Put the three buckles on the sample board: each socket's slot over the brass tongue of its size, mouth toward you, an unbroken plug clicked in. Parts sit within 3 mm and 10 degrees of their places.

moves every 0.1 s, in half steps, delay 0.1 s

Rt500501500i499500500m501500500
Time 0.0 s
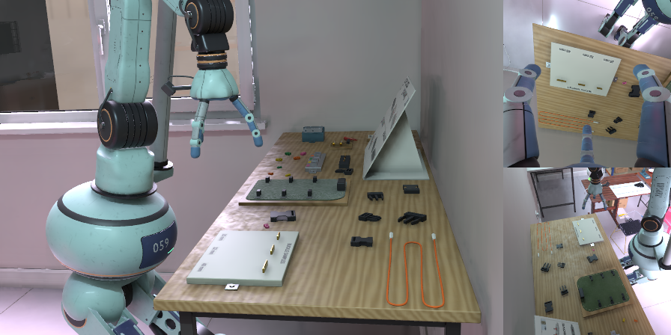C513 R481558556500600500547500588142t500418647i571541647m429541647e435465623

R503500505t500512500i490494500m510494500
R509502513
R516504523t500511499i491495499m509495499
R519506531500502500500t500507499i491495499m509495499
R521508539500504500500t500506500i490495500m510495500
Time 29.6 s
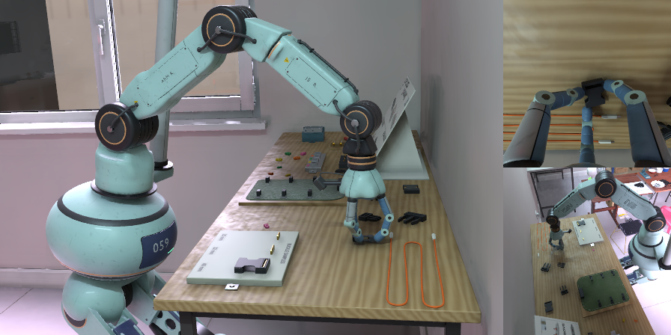C513 R555614565500600500568500573037t500487644i530520652m474515647e490503596

Rt500498503
Rt500499503
hold
Rt500501502i494494499
Rt500502500i496496499
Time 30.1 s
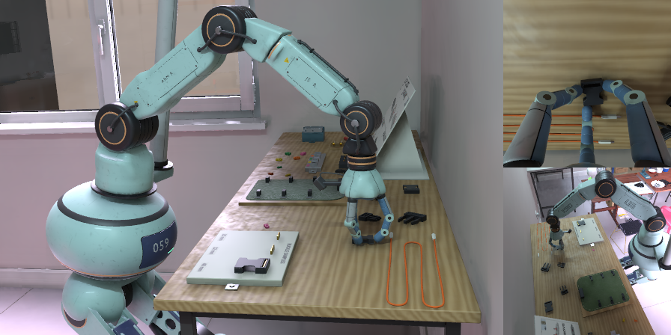C513 R555614565500600500568500573039t500483648i529519652m474515647e490503596

Rt500501499i499499500
Rt500500498i501501500m499501500
Rt500497499i503502500m497502500
Rt500495499i505503499m495503500
Rt500479498i511505496m486508500
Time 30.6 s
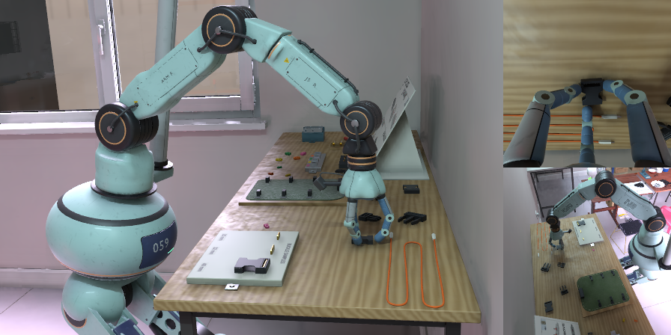C513 R555614565500600500568500573044t500479648i530520651m472517647e490503596

Rt500481499i509503495m490506500
Rt500487499i504499495m495503499
Rt500497500i497497498m503498500
Rt500501500i496497500m506497500
Ri496498500
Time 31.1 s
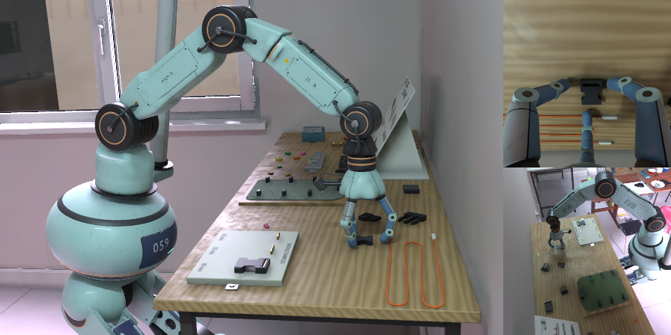C513 R555615565500600500568500573063t500462647i535520646m465520647e490503596

hold
Rm501499500
Ri499499500
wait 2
R501502502
R504504504500498500500
R508504507500496500500
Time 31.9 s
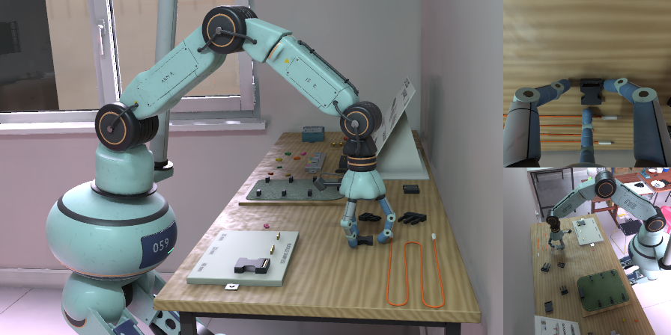C513 R555615565500600500568500574058t500463647i532518646m468519647e490503596

R508504507500496500500
R506504504
hold
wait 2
R504500498t500512500i490495500m510494500
R508500498
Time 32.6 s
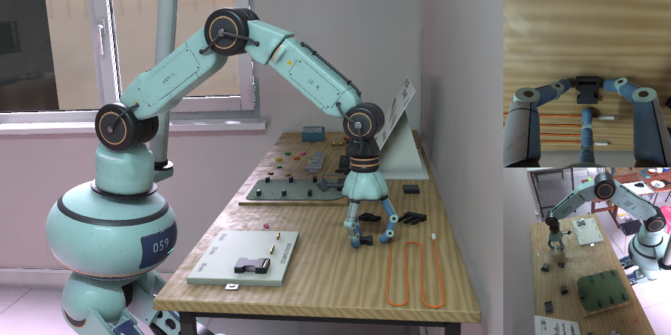C513 R556616566500600500566500575057t500463647i532518646m469518647e491505596

R508500498t500512500i490494500m510494500
R506500499t500512500i490494500m511494500
Rt500505500i491495500m506496500
Rt500506500i496498500m505497500
Rt500501500i498499500
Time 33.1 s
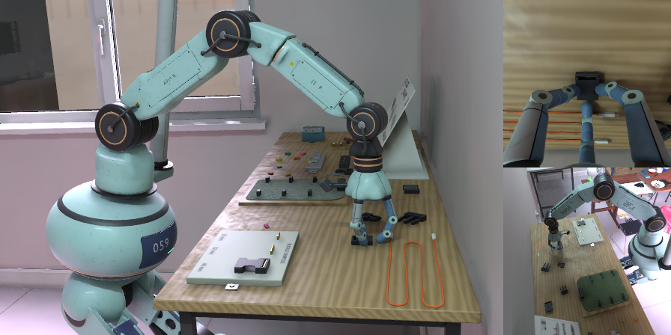C513 R558616566500600500566500575024t500480647i518510647m483510647e492506596

Rt500506498i496497498m505497498
Rt500509496i490493495m510494495
Rt500512494i487491492m513493492
Rt500510495m510494494
Rm509495495
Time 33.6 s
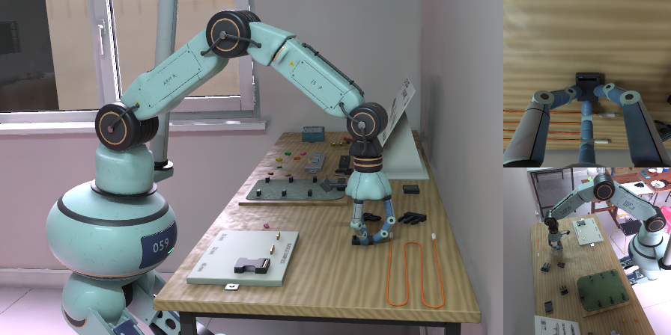C513 R558616566500600500566500575018t500483646i516510646m487507645e492506596

hold
R500498500
R500496500
R500492500
R500490500
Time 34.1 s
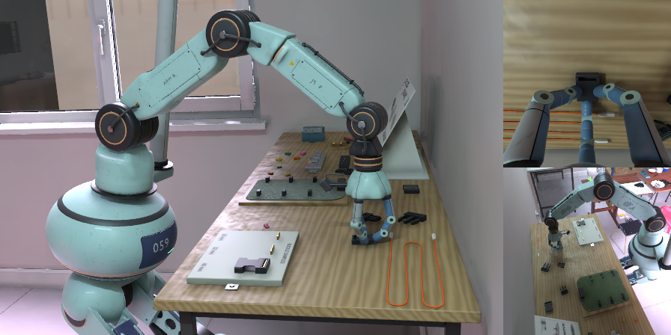C513 R558615566500600500566500575018t500483646i516510646m487507645e491505596

R500492500
R500492500i489490494
R500494500
R500496500
R500496500
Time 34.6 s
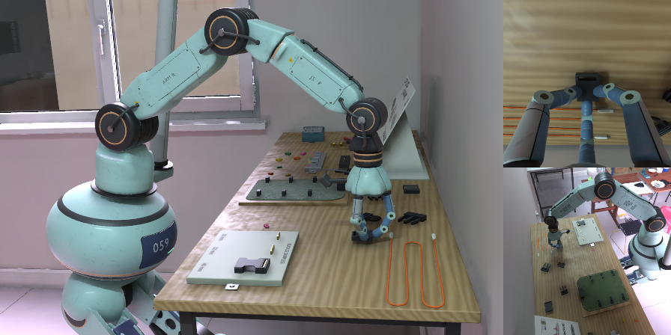C513 R558613566500600500566500575018t500483646i516510646m488507645e491504596

hold
hold
Rt500510495m508496496
hold
hold
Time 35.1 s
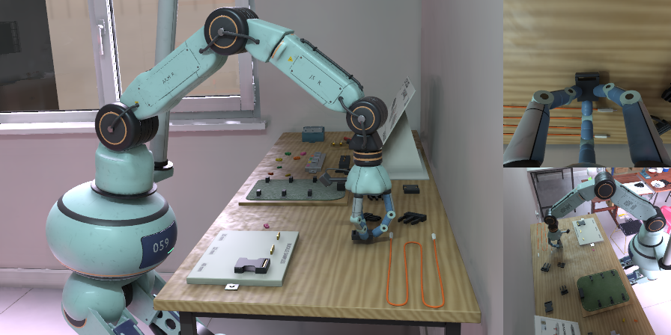C513 R558613566500600500566500575018t500483646i517510646m488507645e491504596

R500496500500508500500
R497490499500520500500
R494484501500530500500
R487480502500536500500
R483480502500538500500
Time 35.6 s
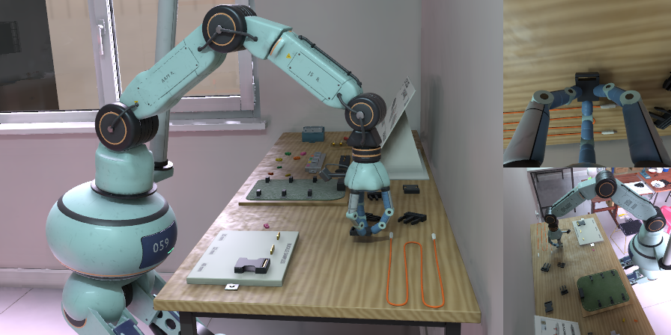C513 R557609566500600499581500559018t500483646i517510646m488508645e489501597

R479484502501538502500
R477488503501536502500
R476492505500538500500i488489493m507495497
R476494505500538500500
R477494503500538500500
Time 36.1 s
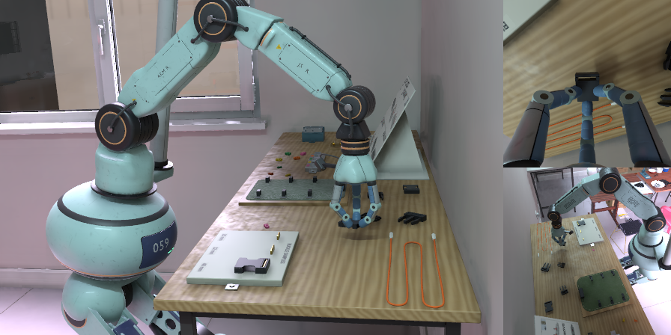C513 R550606567500600500596500526018t500483646i517509646m488507645e485496598

R475494503500538500500
R476494505501538502500
R475496503501538502500
R474496502500538500500
R473498504500536500500
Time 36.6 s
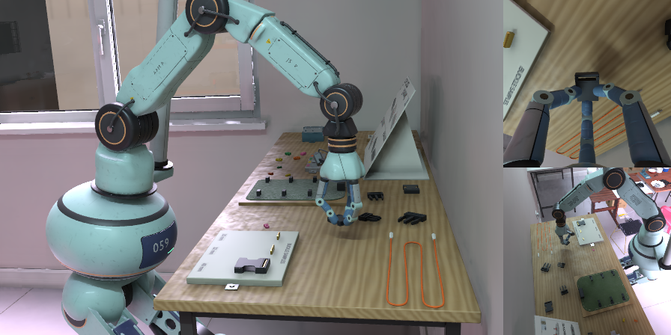C513 R543605568500600500599500490018t500483646i517509646m488507645e480491599

R473498504500538500500
R475498503500538500500
R475498503500538500500
R472496503500538500500
R470498503500538500500
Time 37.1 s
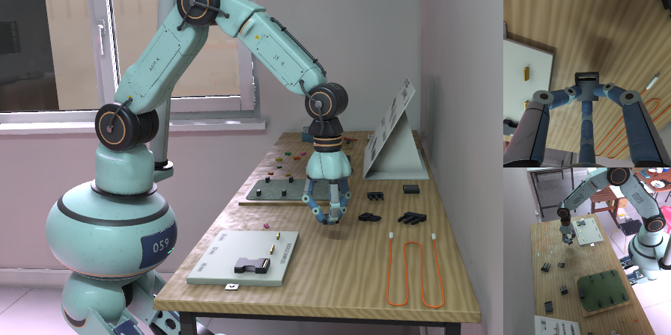C513 R536604569500600500589500455018t500483646i517509646m488507645e476487600

R473498504500538500500
R475500503501538502500
R475500503501536502500
R474500502500536500500
R474500502500538500500
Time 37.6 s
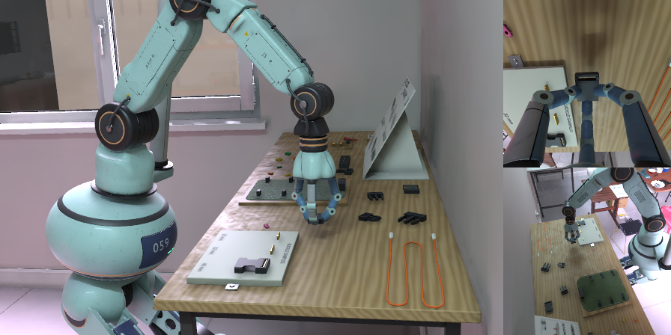C513 R529604570500600500567500426018t500483646i517509646m488507645e472484601

R475500503500538500500
R475500503500538500500
R475502503500538500500
R475502503500538500500
R476500505500538500500
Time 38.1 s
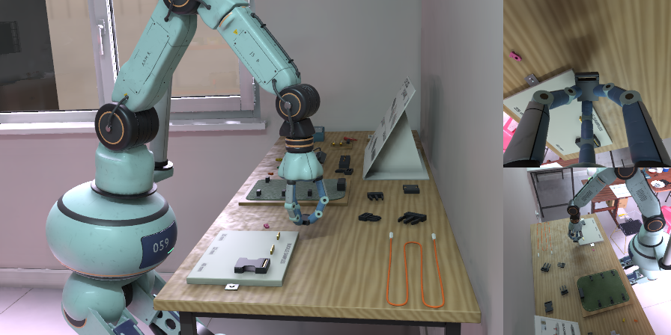C513 R522605571500600500536500407018t500483646i517509646m488507645e468481602

R474500506500538500500i487489492m506496496
R473500504500536500500
R474500502500538500500
R472502503501538502500t501510496i488490493m506496497
R472504503501538502500
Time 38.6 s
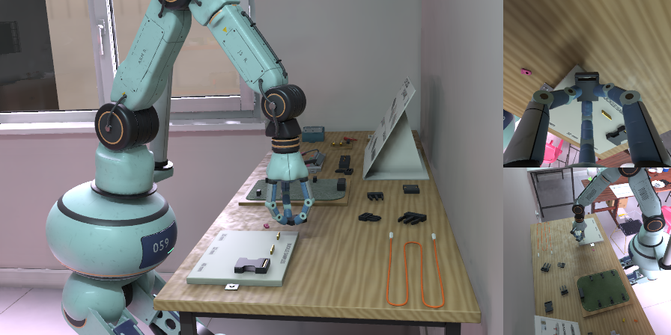C513 R514605572500600500500500400018t500482646i517509646m488507645e464478603

R474502502500538500500
R474502502500538500500t501511495i488489492m505496497
R472504503500538500500
R475504503500536500500
R477504503500538500500
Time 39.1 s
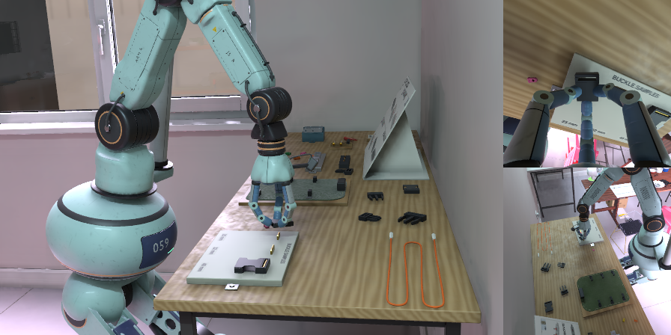C513 R507606572500600500464500407018t500482646i516509645m487507645e461476604

R479506502498538501500
R481508503498536501500
R487508502500532500500
R493508499500524500500
R497506499500516500500
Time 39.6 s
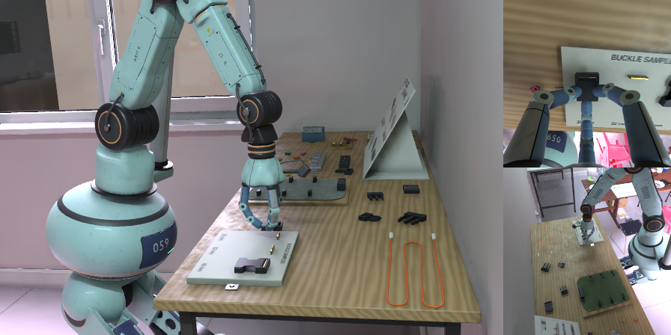C513 R503608573500600500436500423018t500482646i516509645m487507645e460476604

R500502500500510500500
hold
R500500500500502500500t501511495i489490494m505498498
hold
hold
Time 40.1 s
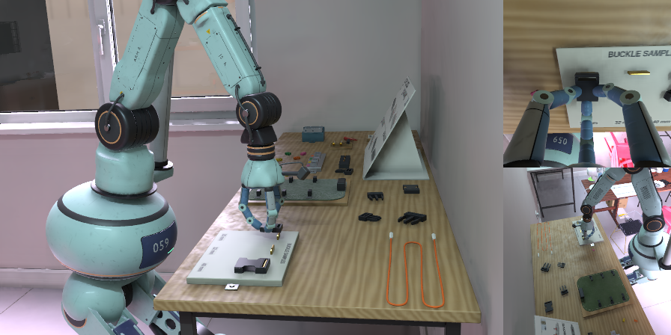C513 R503608573500600500432500426018t500482646i516509646m487507645e460476604

R500502500
R498504501t501511495i488489493m505497498
R497504499
R499504498
R499504498
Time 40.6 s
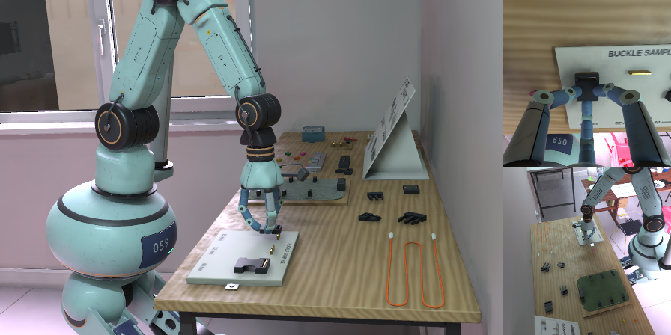C513 R502609573500600500433500426018t500482646i516509646m487507645e461476604

R500504500
R500506500
R500508500
R500508500
R501506502
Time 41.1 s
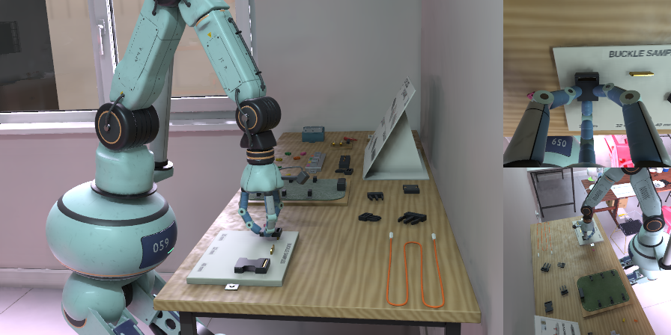C513 R502611572500600500433500426018t500482646i516509646m487507645e462477603

R501506502
R500506500
R499506498
R499504498
R500502500
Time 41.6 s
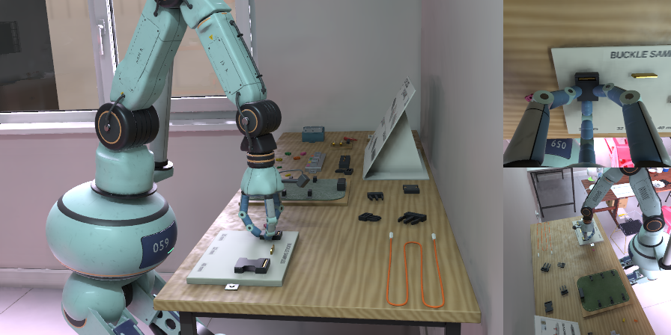C513 R502612572500600500433500426018t500482646i516509646m487507645e463478602

R500502500
hold
hold
Rt500506498i494494497m502498499
Rt500501500i499500500m501500500
Rt500498500i502501500m498501500
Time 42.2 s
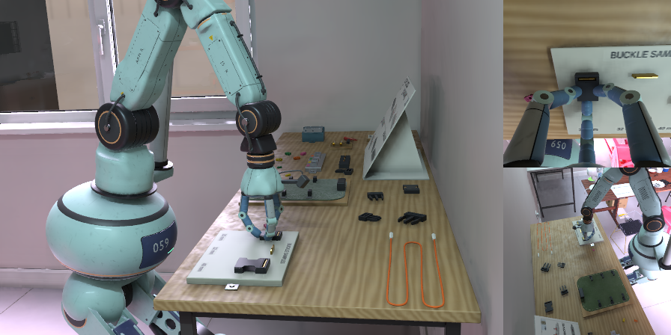C513 R502612572500600500433500426019t500482646i517510646m487507646e463478602

Rt500496500i503502500m496502500
Rt500489500i509505500m489506500
Rt500482500i515508500m485508501
Rt500482500i516509500m488507501
Rt500486500i513508500
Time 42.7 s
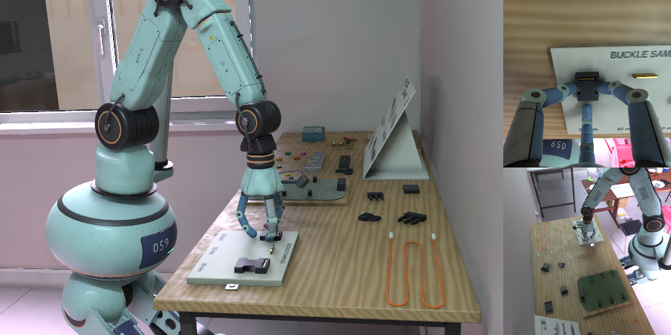C513 R502612572500600500433500426049t500466646i529517646m474514646e463478602

Rt500496500i509505500m496503501
Rt500503500i502501500m496502501
Rt500506500i496498500m496503500
Ri493496500
Rm497503500
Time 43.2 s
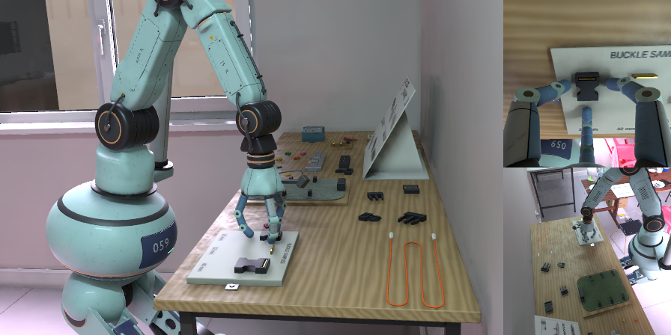C513 R502612572500600500433500426056t500465646i533519646m471517646e463478602

Rm498502501
Rt500503500i497498500m503498500
Rt500507498i492496498m510494498
Rt500512497i487493496m515491495
Rt500497501i501501501m498501501
Ri505503502
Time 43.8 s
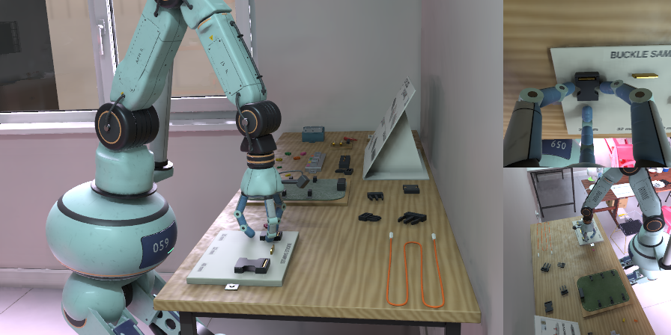C513 R502612572500600500433500426034t500474644i522513644m480512643e463478602

Rt500492502m491505503
Rt500496501
R502500499t500498500i502501500m497501500
R502496499
R500490500
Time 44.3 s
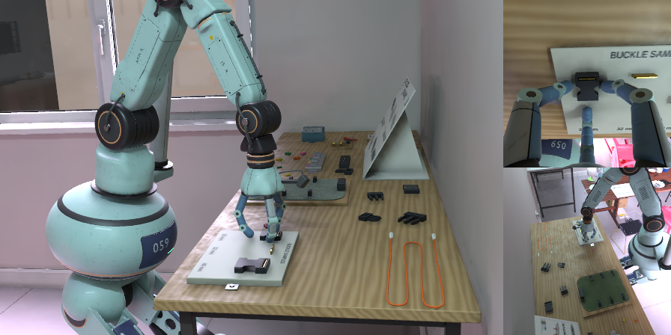C513 R502612572500600500433500426052t500466647i529517646m471517646e463478602

R499484503t500501500
R499482503t500501500
R500480500m501500500
R501480497
R499484498
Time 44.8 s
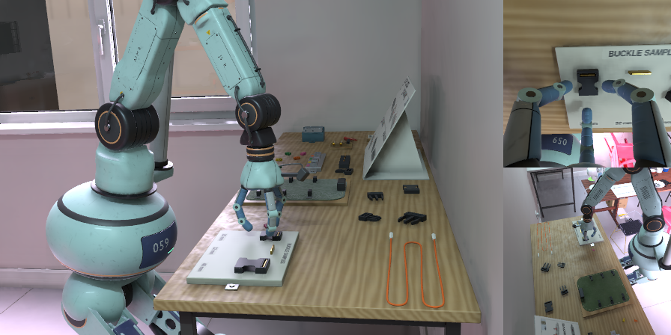C513 R502607573500600500433500426052t500466647i530517646m470517646e459475604

R500490500
R500494500
hold
hold
hold
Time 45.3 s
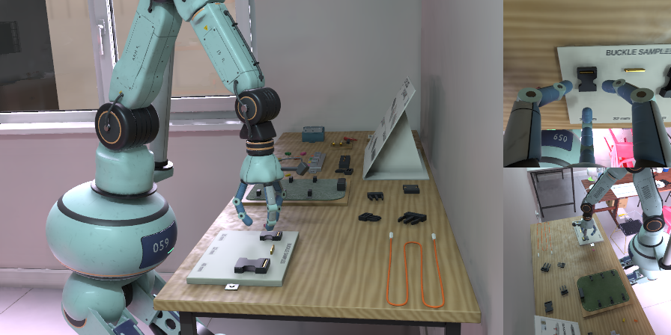C513 R502605572500600500433500426052t500466647i530517646m471517646e459475605

R507498505
R516494510500498500500
R523492515500494500500
R530492521500490500500
R540494527500484500500
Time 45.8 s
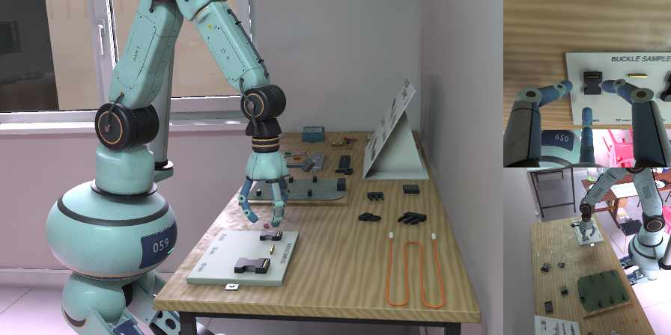C513 R507604576500600500436500423052t500466647i530517646m471517646e460475606

R545494529500478500500
R547492528502474499500
R545494529502474499500
R546496526500472500500
R545500524500470500500
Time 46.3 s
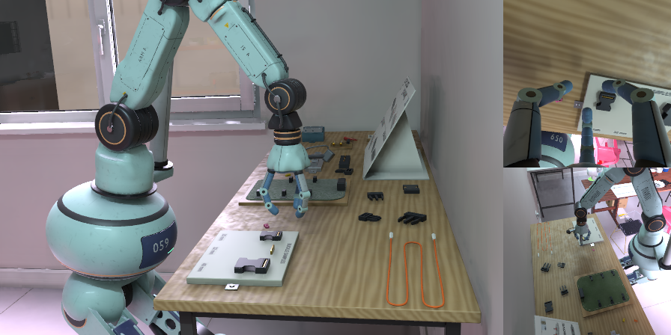C513 R520602583500600500456500410052t500466647i530517646m471517646e465477608

R545502527502470499500
R545500527502470499500
R542498526500470500500
R538498523500470500500
R537498522500468500500
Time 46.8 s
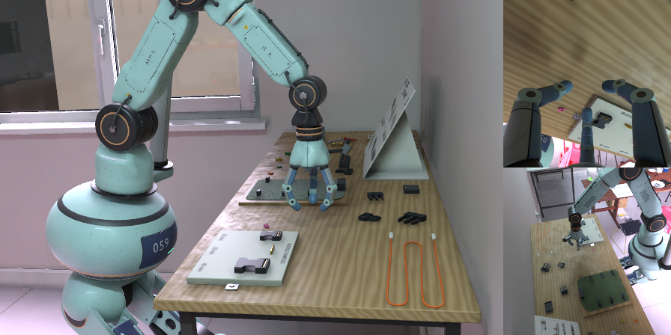C513 R532602591500600500484500401052t500466647i530517646m471517646e471480610

R537500520502468499500
R537500520501468497500
R537500522499466498500
R534502519500466500500
R531502518500468500500
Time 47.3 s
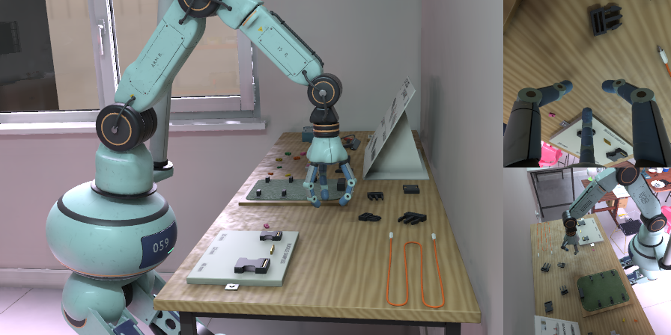C513 R542602596500600500516500401052t500466647i530517646m471517646e477484611

R531504518500468500500
R529506519502466499500
R529504519502466499500
R530502516500466500500
R530504516500466500500
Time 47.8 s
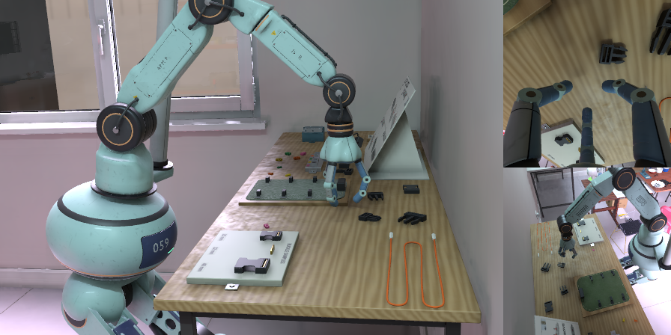C513 R550603601500600500547500412052t500466647i530517646m471517646e482488613

R528508515500466500500
R528510515499466498500
R526512516499466498500
R527514518500468500500
R527520518500476500500
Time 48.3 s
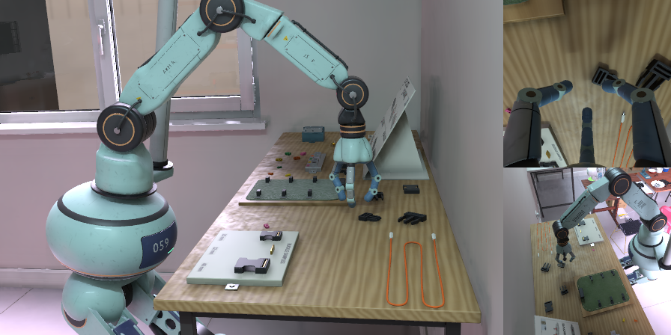C513 R558606606500600500573500431052t500466647i530517646m471517646e488493615

R521530512502486499500
R512538507
R505534502
R500524500
R500516500
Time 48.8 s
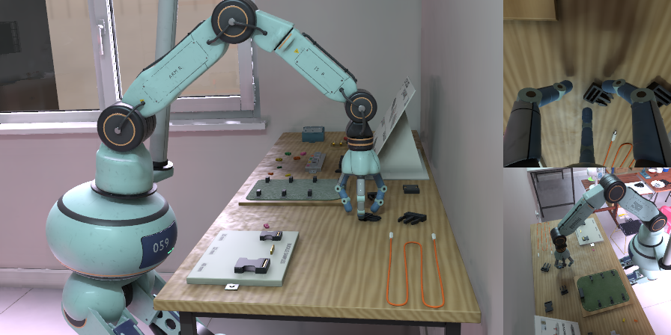C513 R561614608500600500577500436052t500466647i530517646m471517646e493499615

R500510500
R500506500
hold
R501500502
hold
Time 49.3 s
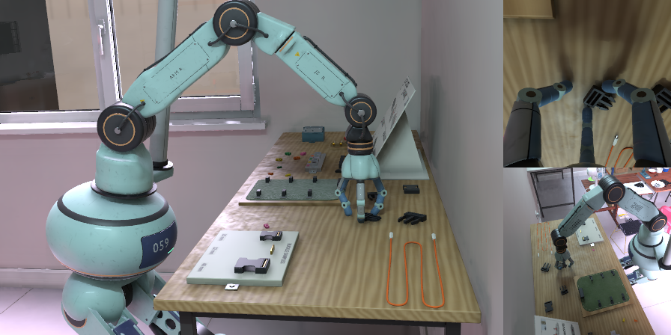C513 R561616608500600500577500436052t500466647i530517646m471517646e493499615

hold
hold
R501500502t500511500i490494500m509494500
R502500504t500503499i496498499m503498499
Rt500508498i490494497m510494497
Rt500512495i485491493m516491493
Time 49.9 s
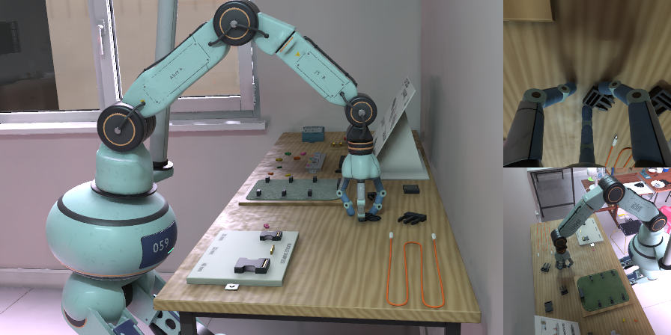C513 R561616608500600500577500436040t500472646i524514646m476514645e493499615

Rt500514496i484491494m517491494
Rm515493494
Rt500503499m514496495
hold
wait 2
R501496502
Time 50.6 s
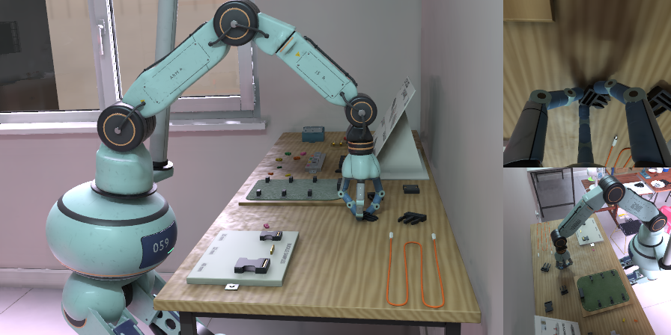C513 R561616608500600500577500436025t500485642i522507645m478507644e493499615

R501494502
R500492500
R500490500
R499492498
R499494498
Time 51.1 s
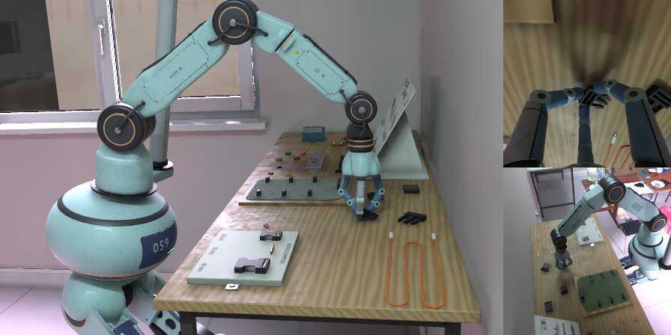C513 R562614609500600500577500436025t500485642i522507645m478507644e492498615

R500496500
R500496500
R498498501
hold
hold
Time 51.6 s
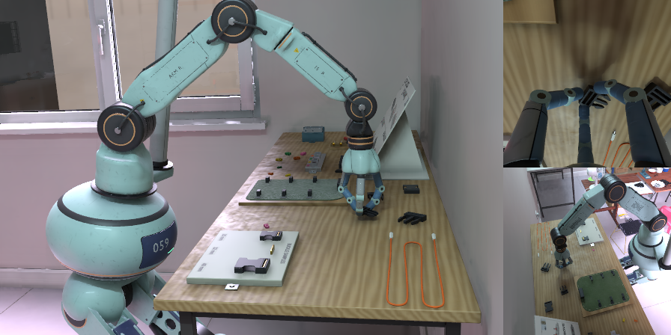C513 R561613609500600500577500436025t500485642i522507645m478507644e492498615

hold
R498492501
R496484502
R488480499
R478478495
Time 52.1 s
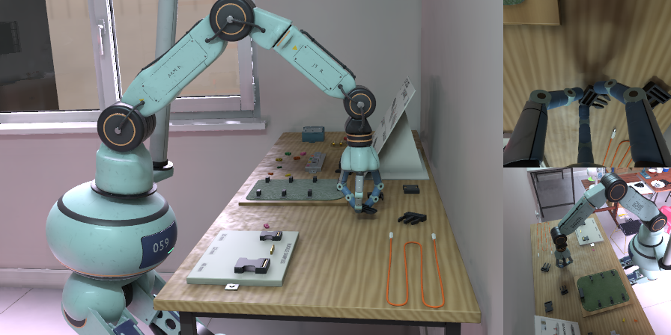C513 R560610609500600500577500436025t500485642i522507645m478507644e490496615

R467480492499496498500
R457482490499494498500
R449486487499492498500
R448488485499490498500
R448492485499488498500
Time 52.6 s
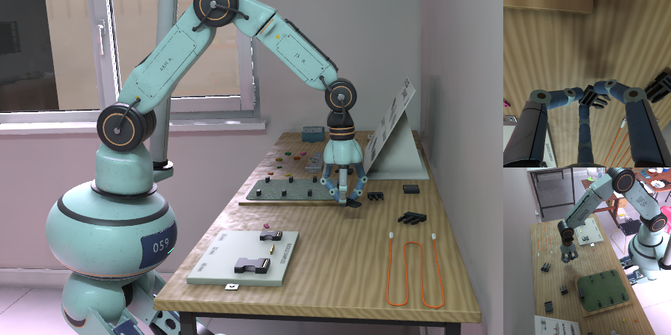C513 R548605606502600500581498441025t500485642i522507645m478507644e481487614

R449494487499488498500
R448496485500488500500
R449498483500488500500
R452498484497488499500
R453496485497488499500
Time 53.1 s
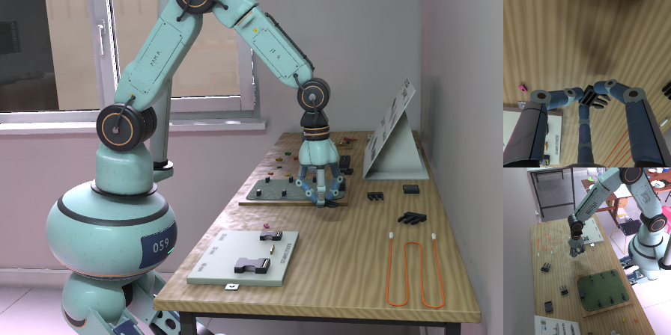C513 R534604601504600499587496451025t500485642i522507645m478507644e471480613

R451496486499488498500
R449498483499490498500
R452500479499490498500
R452500479499488498500
R452500479497488499500
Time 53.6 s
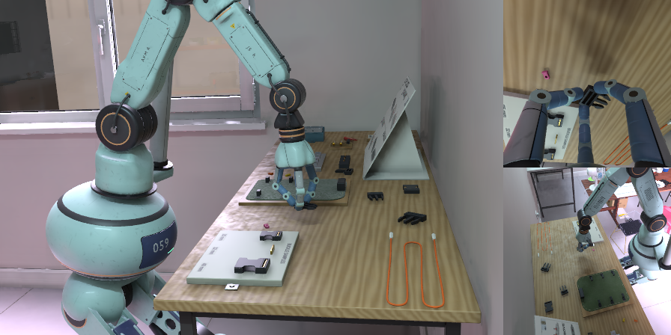C513 R520604596507600499592493461025t500485642i522507645m478507644e463475613

R453500481497488499500
R453500481500488500500
R454500478499490498500
R455504476497490499500
R455504476497490499500
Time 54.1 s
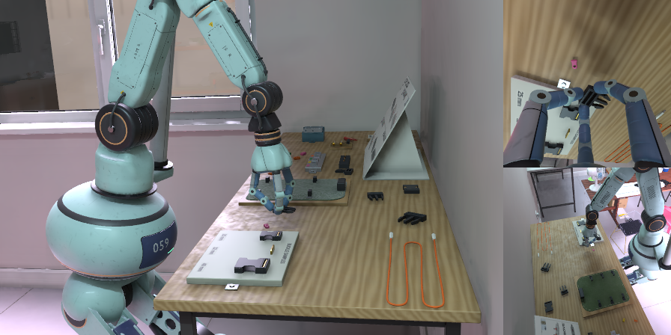C513 R508604590509600498595491471025t500485642i522507645m478507644e455472612

R456506475499490498500
R458506474499490498500
R455508473497490499500
R455508471497492499500
R456510470498494501500
